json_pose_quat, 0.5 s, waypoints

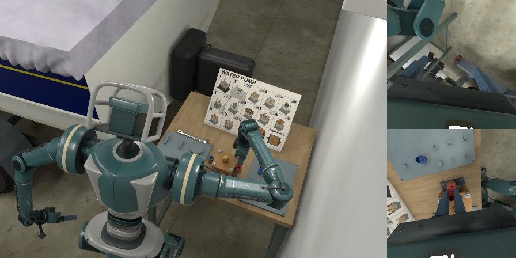R 366 -368 950, 0 0 -100, -99 11 0, 13. L 82 390 557, 61 -46 -64, 18 87 -46, 110. Base. Camera -761 -391 2283, 67 15 -72, 27 -96 6
{"right": {"position": [0.366, -0.368, 0.950], "rotation": [0.000, -0.667, 0.745, 0.000], "gripper": 0.013}, "left": {"position": [0.082, 0.390, 0.557], "rotation": [0.338, 0.003, 0.907, -0.253], "gripper": 0.110}, "base": [0.000, 0.000, 0.000]}

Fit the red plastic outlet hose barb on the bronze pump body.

{"right": {"position": [0.366, -0.367, 0.944], "rotation": [0.000, -0.667, 0.745, -0.001], "gripper": 0.000}}
